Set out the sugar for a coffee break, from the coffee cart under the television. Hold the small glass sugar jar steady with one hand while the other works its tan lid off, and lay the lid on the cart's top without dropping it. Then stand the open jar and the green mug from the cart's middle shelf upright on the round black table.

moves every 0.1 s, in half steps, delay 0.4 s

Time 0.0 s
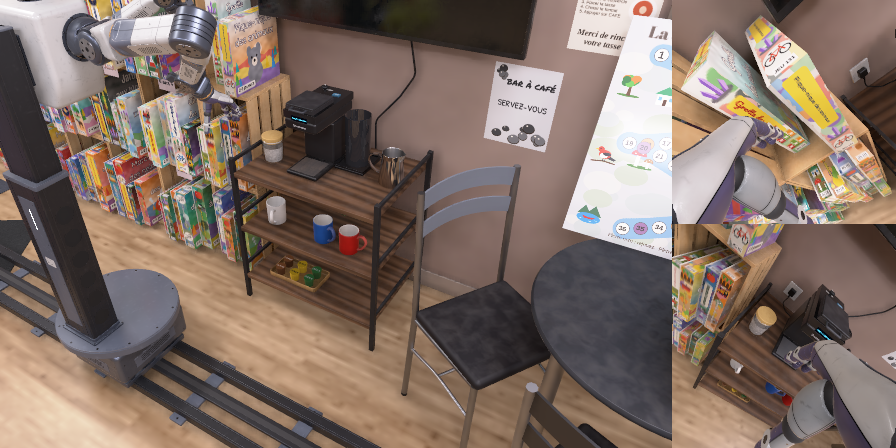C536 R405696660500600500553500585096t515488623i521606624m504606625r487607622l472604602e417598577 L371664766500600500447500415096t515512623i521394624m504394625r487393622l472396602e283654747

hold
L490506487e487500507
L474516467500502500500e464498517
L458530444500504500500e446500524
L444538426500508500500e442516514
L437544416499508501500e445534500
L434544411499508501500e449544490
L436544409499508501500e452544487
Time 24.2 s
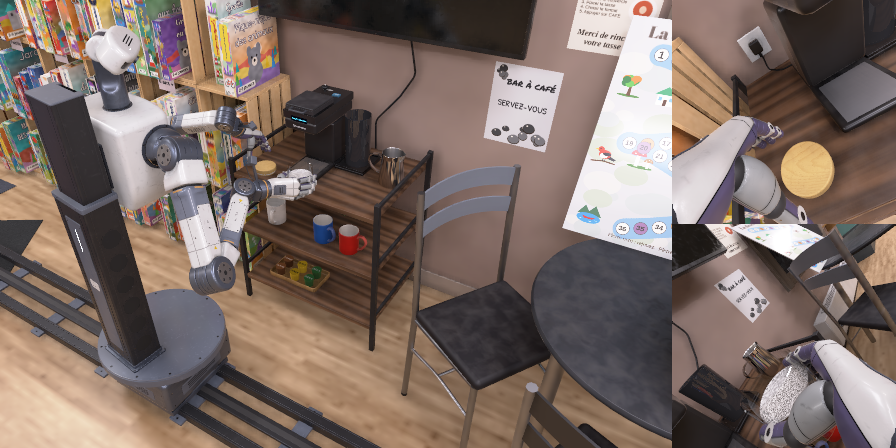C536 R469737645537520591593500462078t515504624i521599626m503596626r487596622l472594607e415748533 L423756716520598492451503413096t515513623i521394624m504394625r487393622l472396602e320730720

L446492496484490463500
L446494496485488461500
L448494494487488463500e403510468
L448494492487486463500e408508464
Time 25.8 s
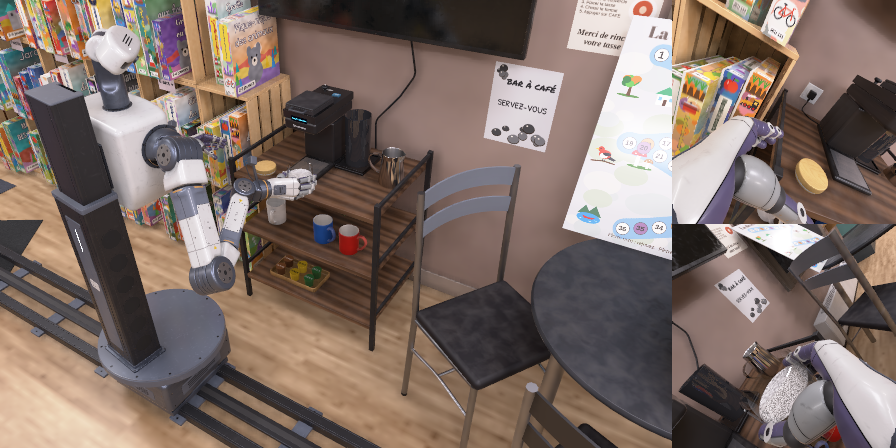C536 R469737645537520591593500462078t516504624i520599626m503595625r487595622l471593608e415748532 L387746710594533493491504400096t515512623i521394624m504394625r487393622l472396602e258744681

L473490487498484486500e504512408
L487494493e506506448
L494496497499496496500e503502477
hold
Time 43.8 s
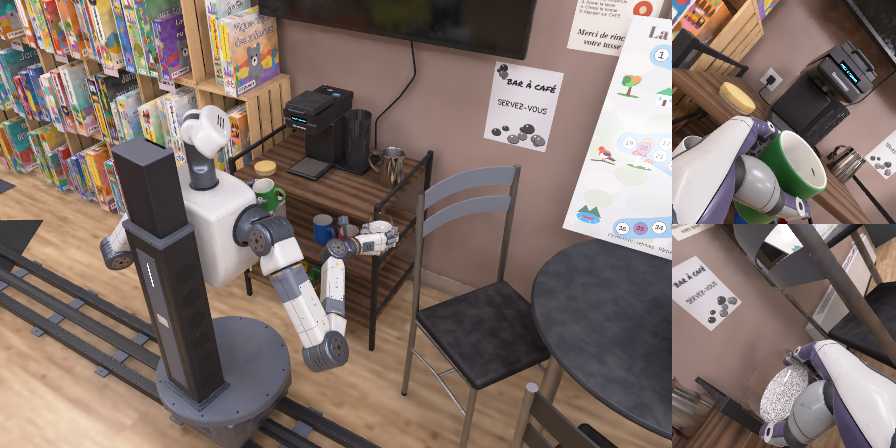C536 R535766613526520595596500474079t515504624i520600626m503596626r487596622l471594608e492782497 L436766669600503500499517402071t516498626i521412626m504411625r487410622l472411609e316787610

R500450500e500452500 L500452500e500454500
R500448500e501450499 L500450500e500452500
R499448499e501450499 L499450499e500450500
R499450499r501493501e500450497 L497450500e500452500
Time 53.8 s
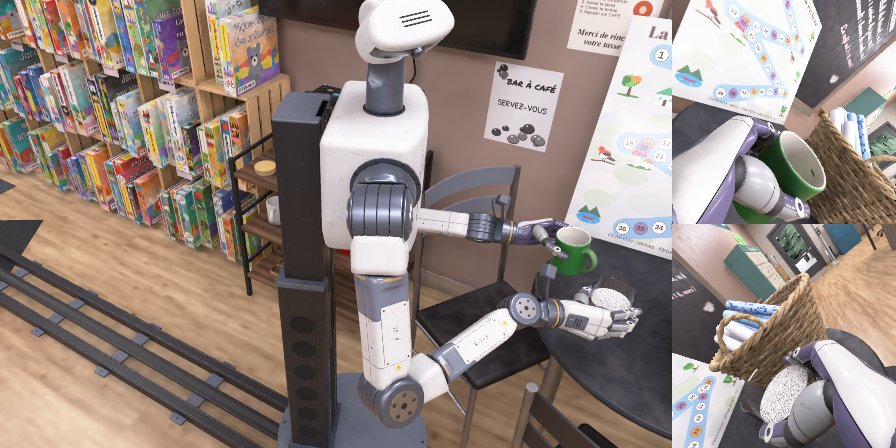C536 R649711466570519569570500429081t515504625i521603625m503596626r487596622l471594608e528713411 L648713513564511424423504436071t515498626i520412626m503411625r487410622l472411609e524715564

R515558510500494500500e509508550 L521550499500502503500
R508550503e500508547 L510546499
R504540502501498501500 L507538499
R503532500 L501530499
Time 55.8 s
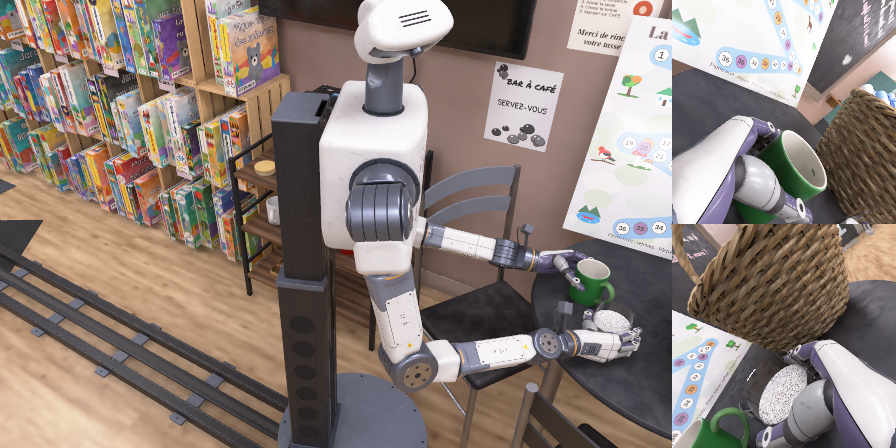C536 R660738476559519578580500440096t515491624i521606624m504605626r487603622l472602604e535716430 L662737513561514422421500439094t515506625i521397625m504396626r488396622l472401605e535717553

R438450446501518499500 L441446554500486500500
R443442452501522499500e434496463 L448438547500482500500
R454444466500522500500e445498483 L461440532499482499500e448488506
R468454475500520500500e462500495 L474450519499484499500e462492495
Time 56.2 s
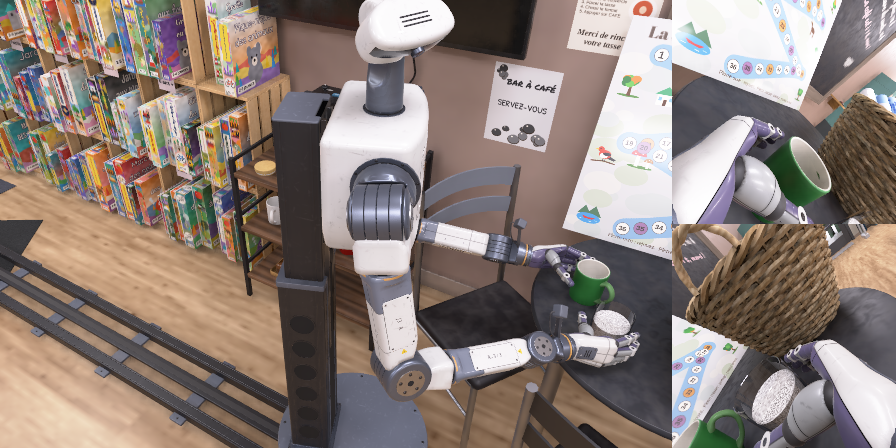C536 R653735469562520576578501437096t515488623i521606624m504606626r487607622l472605602e527716423 L656733520563514423423500437096t515512623i521395625m504394625r488394622l472396602e528716559

R480470488500514500500 L484468509500490500500e476496492
R492486494 L493484504e488498490
Le496500496
hold
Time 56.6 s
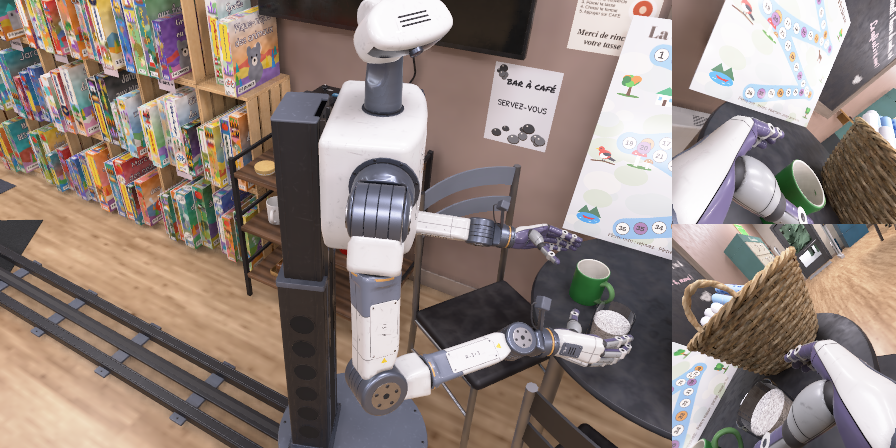C536 R644724461572520567568501427096t515488623i521606624m504606626r487607622l472605602e516715418 L647722527571514431430500428096t515512623i521395625m504394625r488393622l472396602e517714562

hold
hold
hold
hold
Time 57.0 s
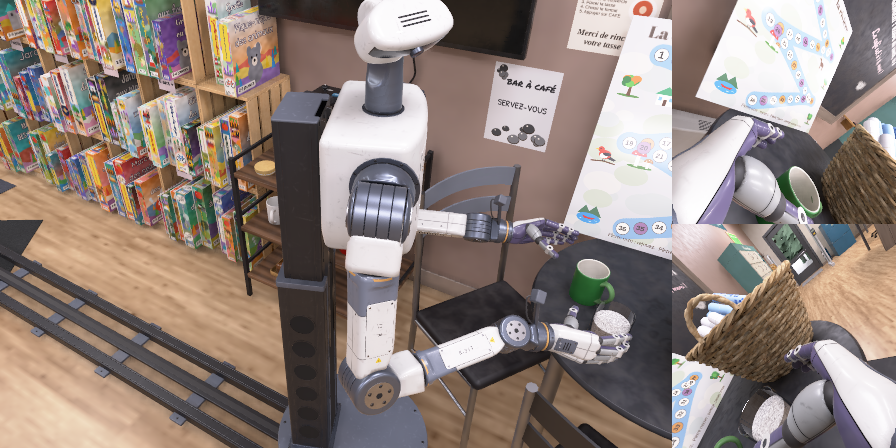C536 R643723460574520564566500425096t515488623i521606624m504606626r487607622l472605602e515715418 L646720528572514433432500427096t515512623i521395625m504394625r488393622l472396602e515714561

hold
hold
hold
hold
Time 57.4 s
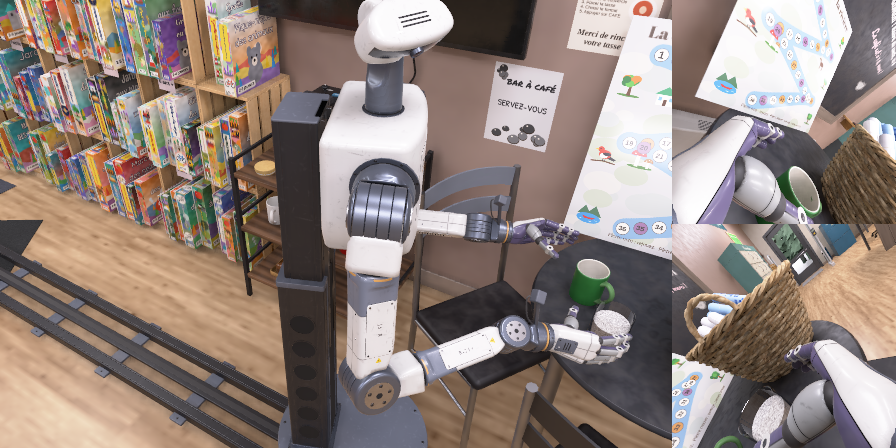C536 R643723460574520564566500425096t515488623i521606624m504606626r487607622l472605602e515715418 L646720528572514433432500427096t515512623i521395625m504394625r488393622l472396602e515714561

hold
hold
hold
hold
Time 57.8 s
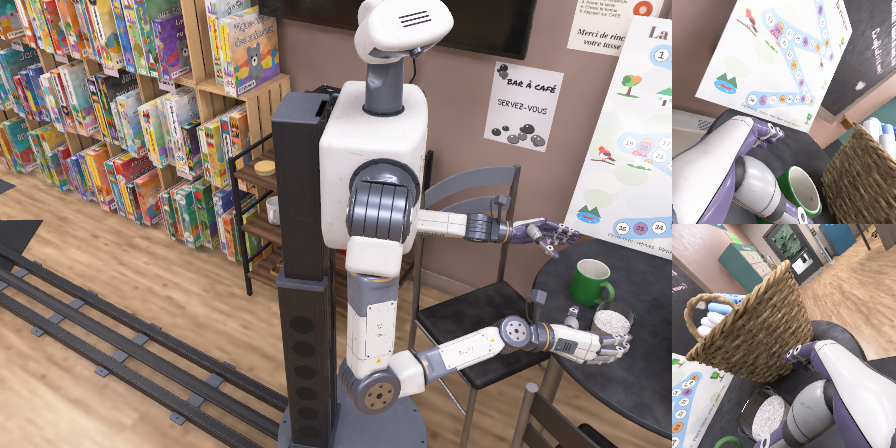C536 R643723460574520564566500425096t515488623i521606624m504606626r487607622l472605602e515715418 L646720528572514433432500427096t515512623i521395625m504394625r488393622l472396602e515714561

done
